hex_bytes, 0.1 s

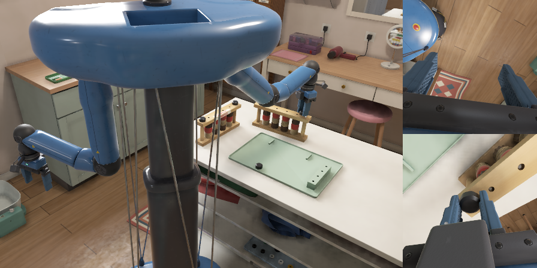R 509 807 1553, 0 100 0, -39 0 92, 30. L -623 904 1103, 0 100 0, -90 0 43, 94. Base. Camera 1768, 1 52 86, 100 -2 0

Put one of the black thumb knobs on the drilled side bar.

7EB7F97FD800800800FFF800800800800800800000800800800
